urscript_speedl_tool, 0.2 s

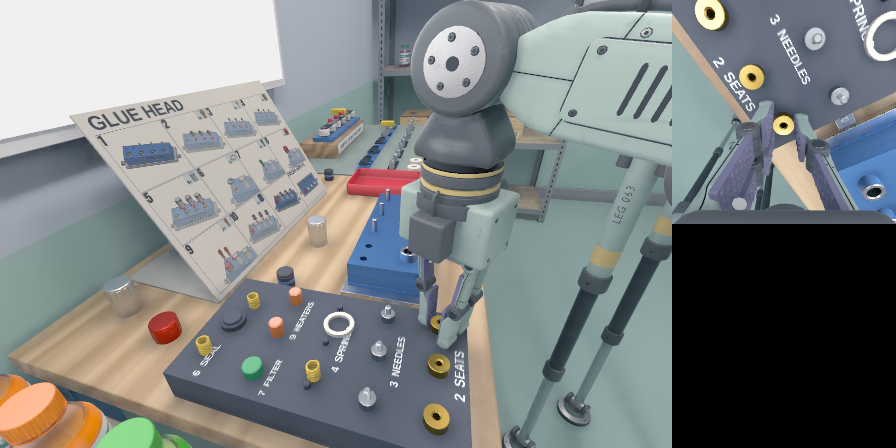R 99 258 251, 0 100 0, -67 0 74, 19. Base. Camera 277, -3 48 88, 100 6 0

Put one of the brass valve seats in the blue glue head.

speedl(in_tool([-0.004, 0.001, -0.089, 0.00, 0.00, 0.00]), a=5)
rq_move(233)
set_base([0.000, 0.000, 0.00])
